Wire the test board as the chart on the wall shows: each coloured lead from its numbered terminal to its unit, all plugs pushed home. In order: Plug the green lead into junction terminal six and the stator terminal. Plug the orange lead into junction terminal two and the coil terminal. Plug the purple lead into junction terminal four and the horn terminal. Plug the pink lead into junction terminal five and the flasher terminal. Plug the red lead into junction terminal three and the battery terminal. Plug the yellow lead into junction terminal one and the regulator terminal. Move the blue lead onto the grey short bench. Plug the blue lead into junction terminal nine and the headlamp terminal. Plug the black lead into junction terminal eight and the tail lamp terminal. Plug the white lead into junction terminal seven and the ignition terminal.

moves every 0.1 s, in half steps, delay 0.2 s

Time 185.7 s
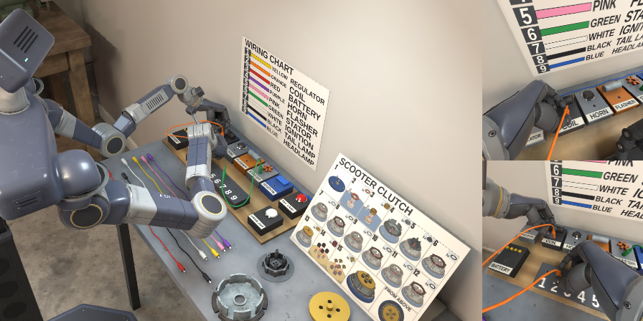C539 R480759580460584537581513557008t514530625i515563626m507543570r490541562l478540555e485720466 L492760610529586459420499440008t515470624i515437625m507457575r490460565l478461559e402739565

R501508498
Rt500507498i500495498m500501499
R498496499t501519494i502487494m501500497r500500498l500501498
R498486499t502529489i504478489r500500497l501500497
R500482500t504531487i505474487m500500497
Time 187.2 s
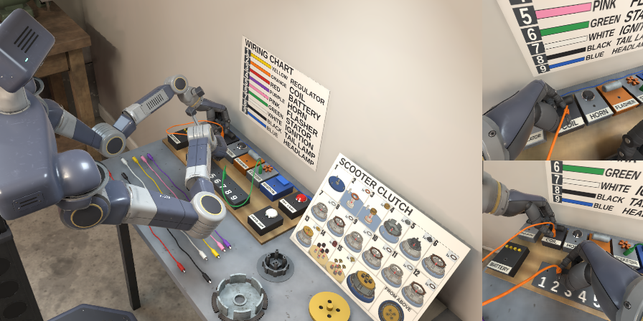C539 R480761580460584536581513557000t513536624i517556625m506544566r490541558l479540552e484720467 L492760610529586459420499440007t515469624i515437625m507457575r490459566l479461559e402739564

R489474507473500480500t500497500i499503500
R492480504480500485500t501497500i499503500r500500501
R496492501t501496500i499504500m500500502r500500502l501500502
R499498497496500499500t502497500m500499503
Rm500500505r499501504l500501504
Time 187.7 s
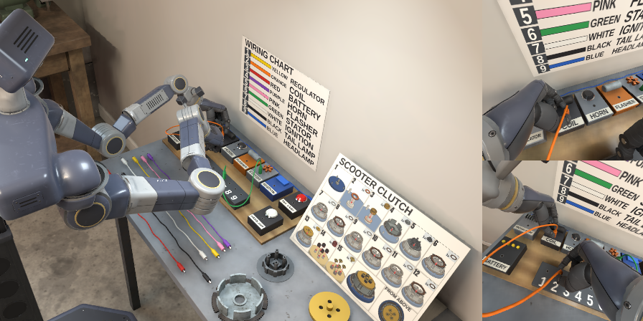C539 R478757581474595519583512555004t513533624i516559626m506544567r491540559l478539553e484710478 L492760610529586459420499440007t515469624i515437625m507457575r490459566l479461559e402739564

Rm500499503r500500504l500500504
Rt501500500i500501500m500500502r500501503
Rm500500502r500500502
Rt501505500i501494500r500500502l500500502
R497498497
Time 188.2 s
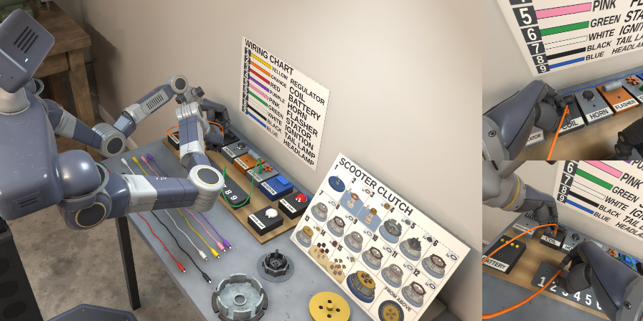C539 R478757581474595517583513555008t515530624i515563626m507543572r490540564l479539558e483709479 L492760610529586459420499440007t515469624i515437625m507457575r490459566l479461559e402739564

R496498494t500505500
Rt500504500i501494500
R498500495t499504500i500494500
R499500496t500504500i500499499
R500504494t500501500i500497499
